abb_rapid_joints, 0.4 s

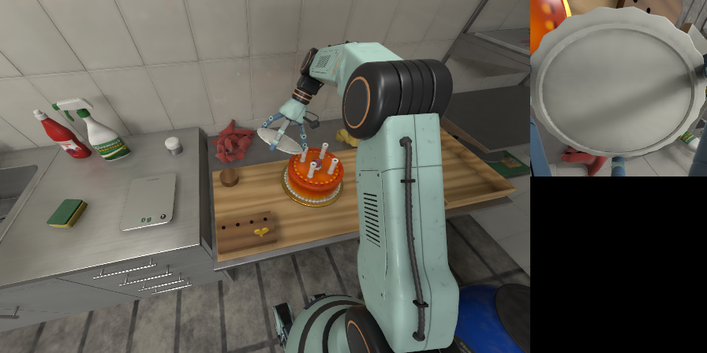R joints 7 35 68 26 88 -97, 531 40 234, -23 46 -86, 15 89 43, 142, tips 0 -94 139, 80 46 140, -81 46 139. Torso joints 282. Base. Camera 46 194 686, 60 -13 -79, -21 -98 0
MoveAbsJ [7.3,35.3,68.3,26.0,88.0,-97.3], vmax, fine, tool0;
g_MoveTo 142.1;
Set_thumb [0.0,-94.3,138.6];
Set_index [80.2,46.3,139.6];
Set_middle [-81.3,46.2,139.3];
Set_torso [282.2];
Set_base [0.0,0.0,0.0];

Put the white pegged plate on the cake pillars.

MoveAbsJ [8.0,35.4,67.8,25.9,89.1,-97.6], vmax, fine, tool0;
g_MoveTo 141.8;
Set_thumb [0.0,-87.4,142.0];
Set_index [70.9,40.7,144.5];
Set_middle [-71.9,40.8,144.4];
